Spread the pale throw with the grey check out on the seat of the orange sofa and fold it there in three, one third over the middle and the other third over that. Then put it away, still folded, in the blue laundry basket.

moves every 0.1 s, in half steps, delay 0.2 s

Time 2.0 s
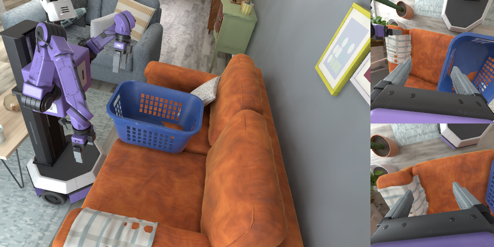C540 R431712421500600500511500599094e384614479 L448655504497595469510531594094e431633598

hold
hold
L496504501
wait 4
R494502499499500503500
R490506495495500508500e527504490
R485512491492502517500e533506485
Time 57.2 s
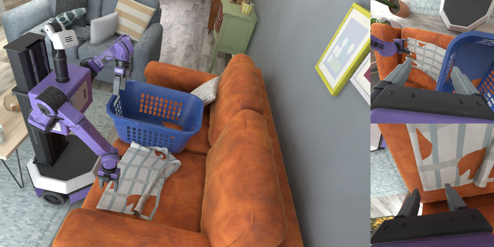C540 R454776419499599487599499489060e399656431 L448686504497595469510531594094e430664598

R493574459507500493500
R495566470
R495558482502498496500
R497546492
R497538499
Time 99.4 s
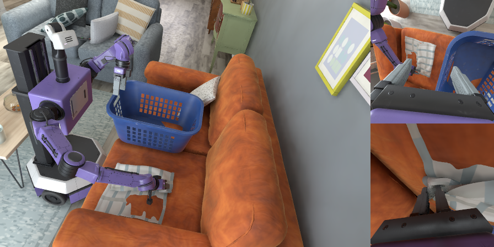C540 R528789441554572544416551519034e417720410 L448686504497595469510531595094e430664598

hold
R497500502500500500500
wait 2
R496500501
R492490498497500502500
R486474493492502505500
R476450485486502512500e503462501
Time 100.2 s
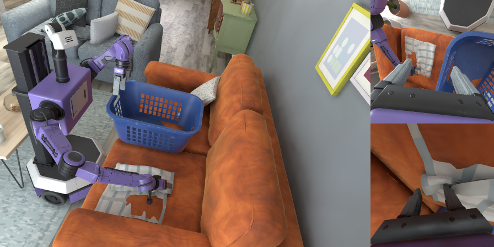C540 R528788441554572543416552519052e417720409 L448686504497595469510531595094e430664598

R463432476479502516500e495446496
R440434470473504520500e482434488
R413448466468506524500e471434481
R394464462466508525500
R384474461465508527500
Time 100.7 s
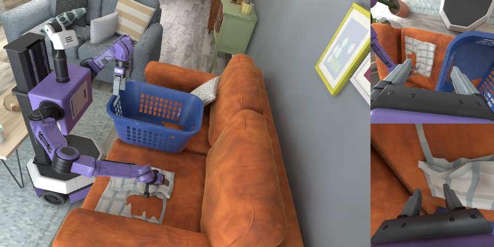C540 R520777437547583532412545514052e414709406 L448687504497595469510531595094e430664598

R381482461465508527500
R378486460464506529500
R376492457464506529500e465474487
R377500454464506529500
R379510455464508526500
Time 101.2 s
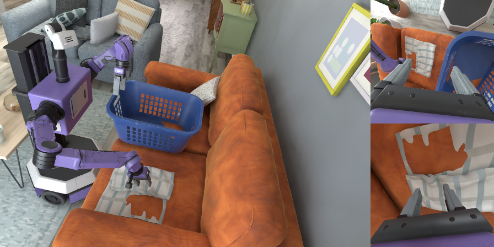C540 R495772429531595506405530509052e401696399 L448686504497595469510531595094e430664598

R382520455465506523500
R387526455468506521500
R391532454470506520500e479508490
R396536454472506519500e482512490
R399538456472506519500e485516491
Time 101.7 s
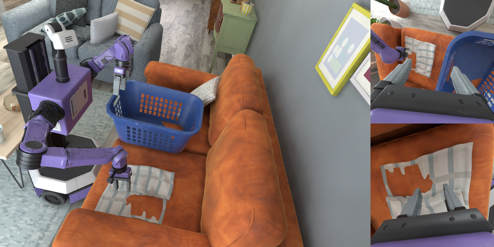C540 R470775419514597480402516508052e389694395 L448686504497595469510531594094e431664598

R413534462475504516500e492510495
R430528469480504513500
R452518479487502509500
hold
hold
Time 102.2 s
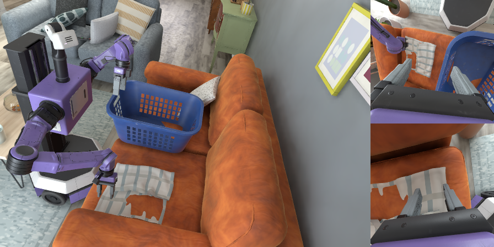C540 R451782411502593463401506509052e381698391 L448686504497595469510531595094e431664598

hold
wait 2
R494502499
R493502497
hold
hold
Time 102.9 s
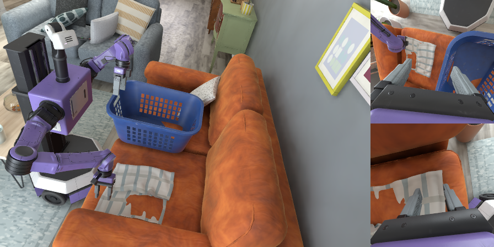C540 R450783410501592461401505510052e381699391 L448686504497595469510531595094e430664598

hold
R497512488
R495526474
R493542459499500498500
R491550453
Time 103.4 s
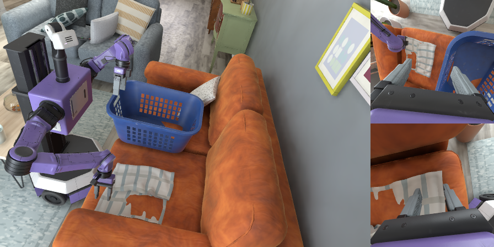C540 R449784409501592461401505510052e380699391 L448686504497595469510531595094e430664598

R491556458
R494556468501500497500
R495548482
R496538493
R496522498
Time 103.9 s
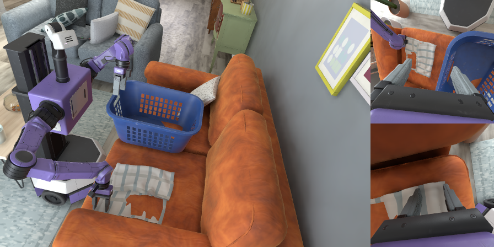C540 R449795401502592461401506510052e379704390 L448686504497595469510531595094e430664598

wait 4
R496504498
hold
hold
hold
R497504499499500498492
hold
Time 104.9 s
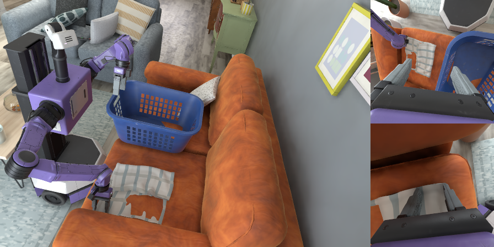C540 R449798400502592461401506509052e380704390 L448686504497595469510531594094e431664598

R497504499499500498492
R498504497500500500492
hold
R498504497499500498492
hold
